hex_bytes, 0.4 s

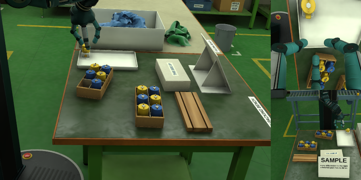R -160 483 1222, 15 98 13, 91 -9 -40, 43, tips 0 -30 153, 26 15 153, -26 15 153. Base. Camera 586, 3 49 87, 100 -7 0

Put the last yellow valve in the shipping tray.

91072284587C67AB41B55800800800800800800800800800800800800
